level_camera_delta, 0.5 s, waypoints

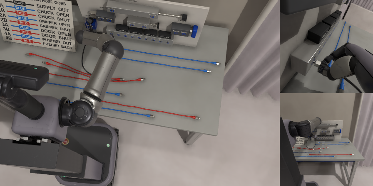R -183 1425 763, 12 87 48, 98 -1 -22, 0, tips 11 31 104, 13 47 105, 6 38 53, -8 36 47. Base. Camera 2281, -2 95 30, 100 2 0

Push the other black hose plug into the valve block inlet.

R501500506501500500500t509531483i507470482m500500500r500500501 B500500500
